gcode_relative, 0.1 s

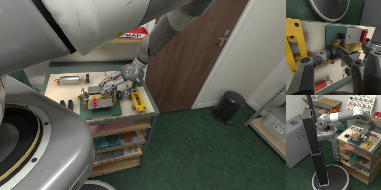R 524 102 893, -32 33 -89, -62 64 46, 12, tips 0 -21 175, 30 95 176, 0 15 177, -30 95 176. Base. Camera 65 -191 1374, 70 26 -66, 45 -88 13

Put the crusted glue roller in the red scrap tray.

G91 G1 X-0.1 Y-0.5 Z15.6 A0.0 B0.0 C0.0 S0.0
